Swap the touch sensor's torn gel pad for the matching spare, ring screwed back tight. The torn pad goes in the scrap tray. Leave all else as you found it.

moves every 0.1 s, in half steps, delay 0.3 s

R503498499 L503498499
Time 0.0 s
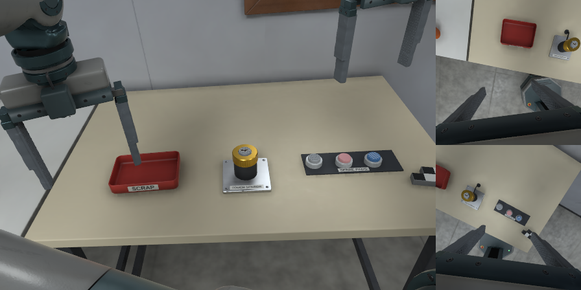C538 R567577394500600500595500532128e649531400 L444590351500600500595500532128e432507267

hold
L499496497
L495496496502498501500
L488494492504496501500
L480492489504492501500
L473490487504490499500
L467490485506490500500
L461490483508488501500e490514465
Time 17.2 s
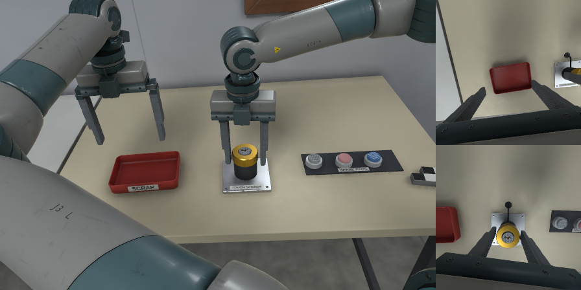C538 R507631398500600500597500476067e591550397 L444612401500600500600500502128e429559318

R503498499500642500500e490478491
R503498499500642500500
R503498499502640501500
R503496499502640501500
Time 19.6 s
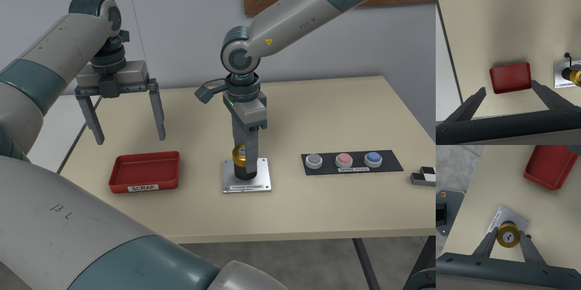C538 R507631398500600500468500595058e581523383 L444612401500600500600500502128e429559318

R503498499500500500490
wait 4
R503498499500454500500
R503498499500410500500
R503496497500374500500
R503496497500362500500
R503496497500358500500
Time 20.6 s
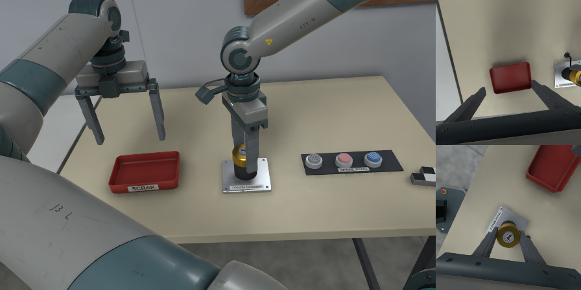C538 R507631398500600500458500591058e581524383 L444612401500600500600500502128e429559318

R503496497500358500500
R503496497500358500500
R503496497500358500500
R503496497500358500500
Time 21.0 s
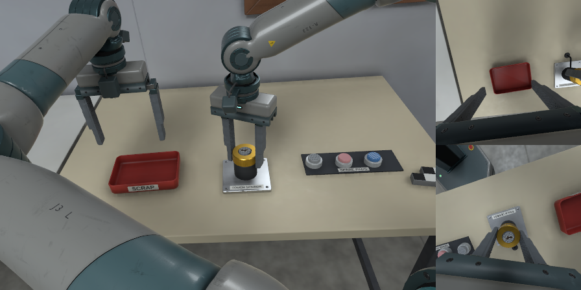C538 R507631398500600500407500536058e585529388 L444612401500600500600500501128e429559318

R503496497500358500500
R505496497500358500500e508534515
R505496497500356500500
R505496497500356500500
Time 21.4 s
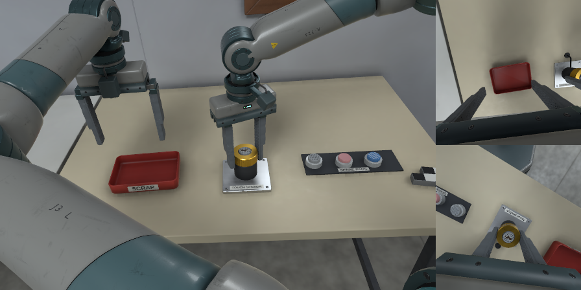C538 R506631398500600501409500457058e588536392 L444612401500600500600500502128e429559318

R505496497500358500500
R505496497500358500500
R505496497501358498500
R507496498501358498500
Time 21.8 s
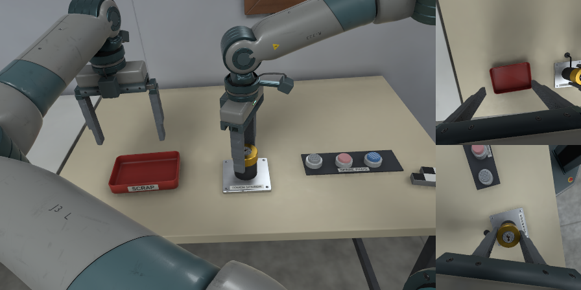C538 R506631398499600500469500405058e589541395 L443612401500600500600500502128e429559318

R507496498501358498500e500528506
R506496500500358500500
R506496500500356500500
R506496500502356501500
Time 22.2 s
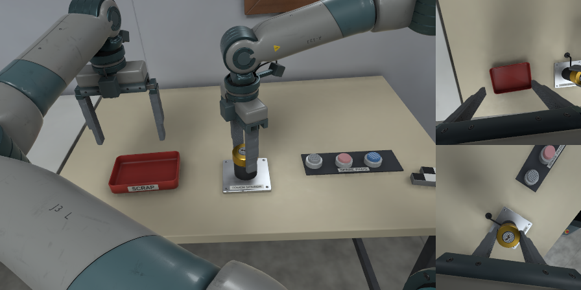C538 R506631398500600500547500412058e591546396 L444612401500600500600500502128e429559318

R504496499502358501500e497520503
R504496499502358501500
R504496499502358501500
R504496499502358501500
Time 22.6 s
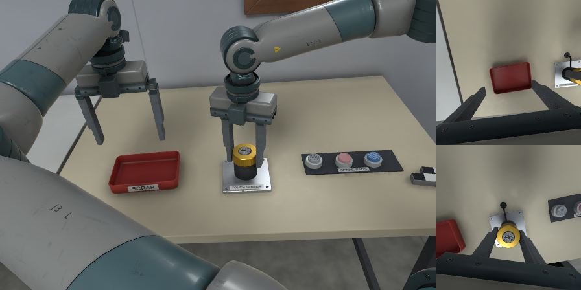C538 R506631398500600500596500473058e591550398 L443612401500600500600500502128e429559318

R504496499502358501500
R504496499500358500500
R504496499500364500500e496514501
R503498499500402500500
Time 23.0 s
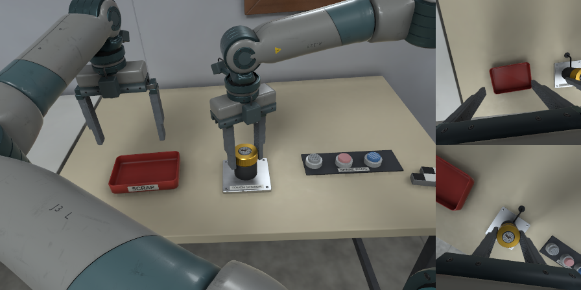C538 R507631398500600500586500550058e592553398 L444612401500600500600500501128e429559318

R503498499500446500510
hold
R503498499500494500500
hold
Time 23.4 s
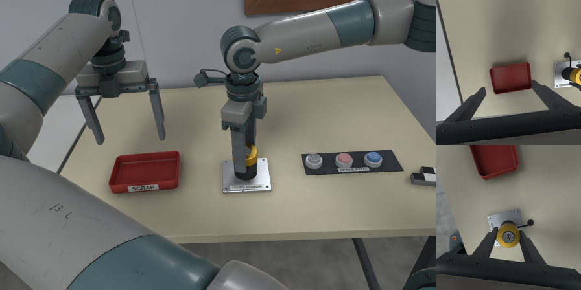C538 R507631398500600500534500594058e592555399 L444612401500600500600500501128e429559318

hold
hold
R503498499500546500500
R503498499500590500500
R503498499502626501500
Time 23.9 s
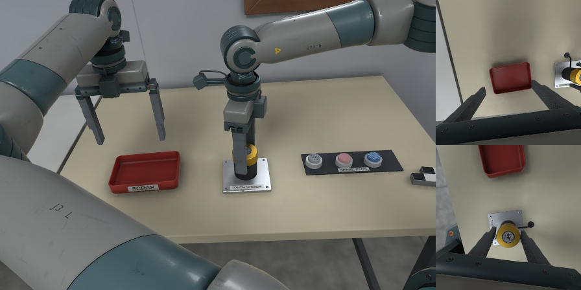C538 R507631398500600500530500596068e592555399 L444612401500600500600500501128e429559318

R503496499502638501500
R501496498499642502500e495486496
R501496498499644502500
R503498499499644502500
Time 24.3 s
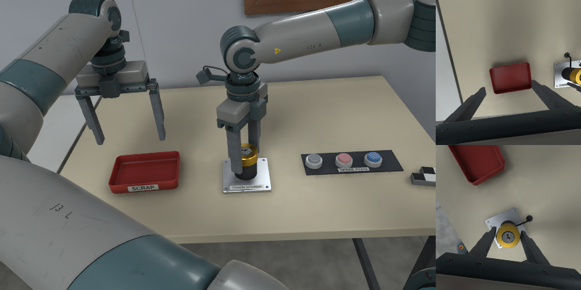C538 R507631398500600500563500578068e592554398 L444612401500600500600500502128e429559318

R503498499500642500500
R503498499500642500500
R503498499500642500500e492478491
R503498499499642502500
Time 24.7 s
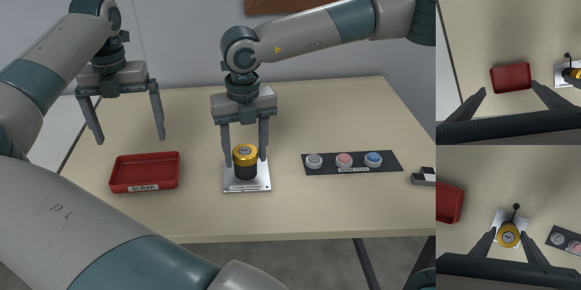C538 R506631398500600500600500508068e591551398 L444612401500600500600500502128e429559318

R502498501499644502500
R503496499499644502500
R503498499500644500500
R503498499500642500500
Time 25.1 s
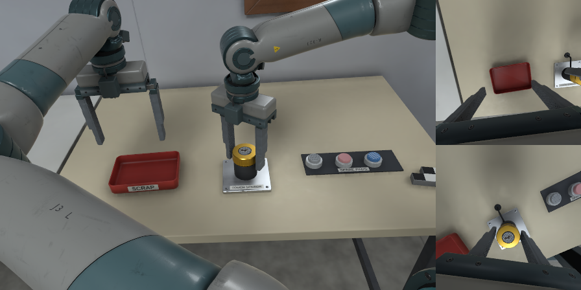C538 R507631398500600500575500434068e591548397 L444612401500600500600500502128e429559318

R503498499500642500500
R503498499500642500500e487476487
R503498499500642500500
R503496499500642500500
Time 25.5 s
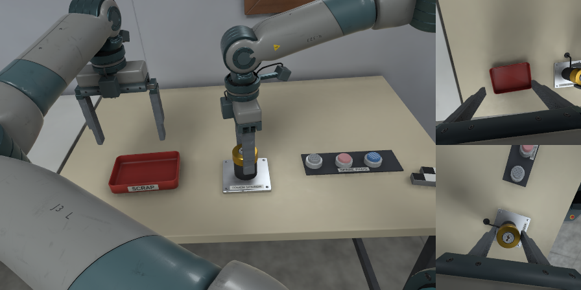C538 R507631398500600500503500400068e590544396 L444612401500600500600500502128e429559318

R503496499499642502500
R503496499502642501500
R503498499500644500500e483468480
R503498499500644500500
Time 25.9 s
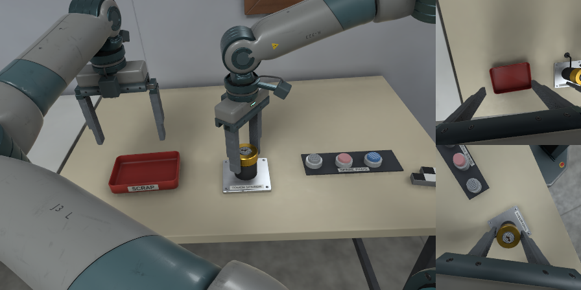C538 R506631398500600500430500428068e589539394 L444612401500600500600500501128e429559318

R503498499500644500500
R503498499500642500500
R503498499500642500500
R503496499500642500500
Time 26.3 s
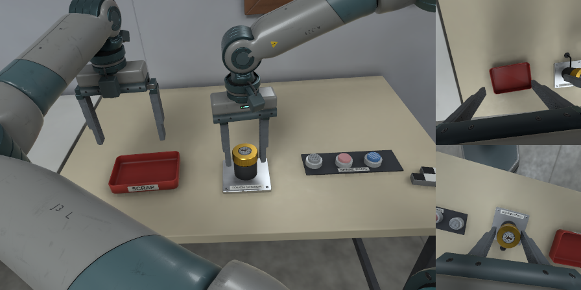C538 R507631398500600500400500501068e587533391 L444612401500600500600500501128e429559318

R503496499500636500500
R503496499500598500500
R503498499500554500500
hold
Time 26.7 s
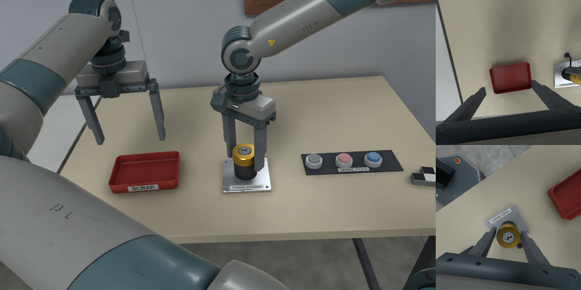C538 R507631398500600500432500573068e584528387 L444612401500600500600500502128e429559318

R503500499500504500460
R503498499500500500460
R503498499500500500490
R503498499500500500490
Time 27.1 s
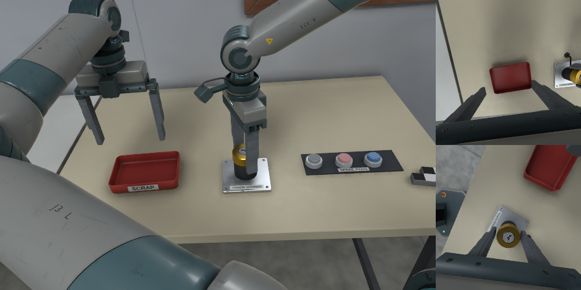C538 R506631398500600500469500595068e582524384 L444612401500600500600500502128e429559318

R503498499500500500490
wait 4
R503498499500454500500
R503498499500410500500
R503498499500372500500
R503498499500362500500
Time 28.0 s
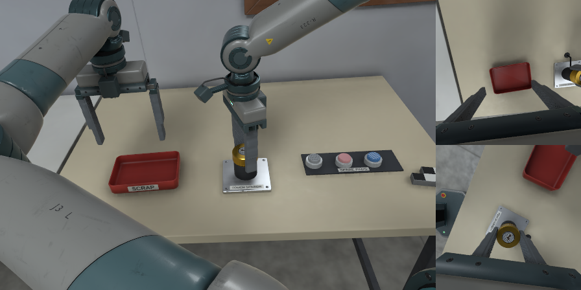C538 R506631398500600500469500595057e582524384 L444612401500600500600500502128e429559318

R503498499500358500500
R503498499500358500500
R503498499500356500500
R503498497500356500500
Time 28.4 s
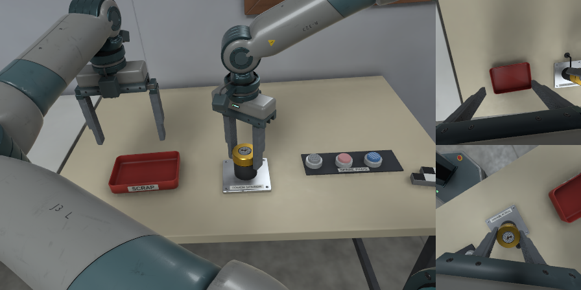C538 R506631398500600500416500554057e585529388 L444612401500600500600500501128e429559318

R503498497500356500500e509538518
R503498497500358500500
R503498497500358500500
R503498497500358500500
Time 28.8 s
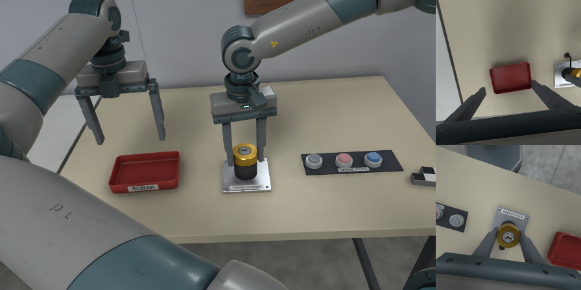C538 R506630398500600500403500476057e587535392 L444612401500600500600500502128e429559318

R503498497500356500500
R503498499500356500500
R504498499500356500500e501530509
R504498499500358500500
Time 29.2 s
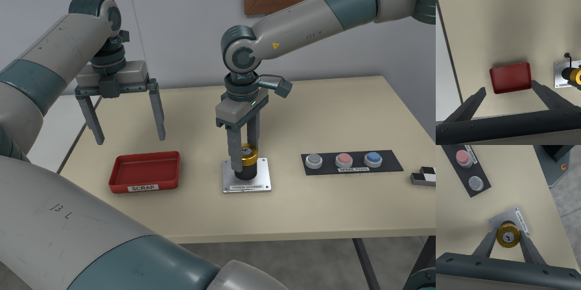C538 R506630398500600500450500413057e589540394 L444612401500600500600500501128e429559318

R504498499500358500500
R504498499502358501500
R504498499502356501500
R503498499502356501500
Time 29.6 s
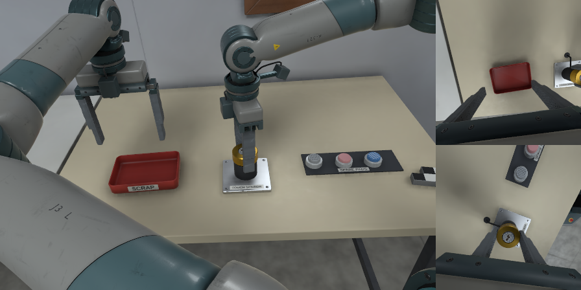C538 R506630398500600500528500404057e590545396 L444612401500600500600500502128e429559318

R503498499502356501500
R503498499502358501500e497522503
R503498499500358500500
R503498499500356500500
